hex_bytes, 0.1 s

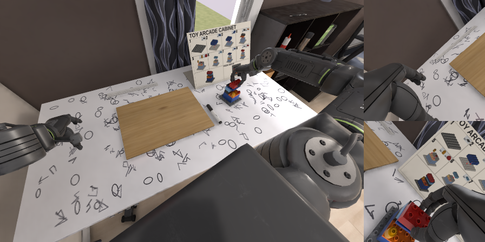R 282 454 566, 0 100 -1, -55 1 83, 26, tips 14 19 104, 20 57 106, 5 58 105, -9 36 47, -18 35 43. L -335 377 216, -7 99 16, 39 17 -90, 81, tips 12 8 104, 20 -86 105, 5 -87 105, -9 -34 55, -18 -33 50. Base. Head -33 55. Camera 1282, 0 82 58, 100 0 0

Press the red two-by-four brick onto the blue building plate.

7F88088097FB80E7E3DCA800800800800800800800800800800800800800800800800800800800800800000800800800800800800800800800800800800800800800800800800800800
